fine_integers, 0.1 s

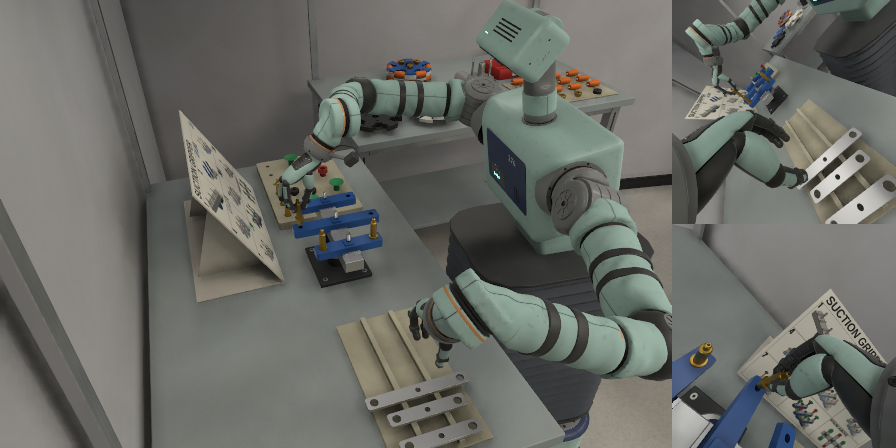R 588 18 157, 0 0 -100, 99 12 0, 6, tips 12 30 105, 17 50 106, 4 48 106. L 439 421 144, 0 0 -100, -13 99 0, 44, tips 13 -11 105, 17 -67 106, 3 -68 105. Base. Camera 656 911 750, -13 -80 -58, -98 18 -3
58824,1770,15746,20792,23484,15,645,1231,3002,10468,1729,4966,10577,410,4849,10567,43881,42109,14353,-1973,31307,-15,4356,1303,-1101,10477,1748,-6678,10560,301,-6755,10532,0,0,0

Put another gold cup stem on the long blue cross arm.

58921,1691,15379,20802,23488,13,0,1290,3628,10292,1702,4649,10483,339,4632,10443,43893,42081,14356,-1974,31310,5,4402,1308,-1105,10478,1744,-6653,10559,303,-6756,10528,10,-18,2
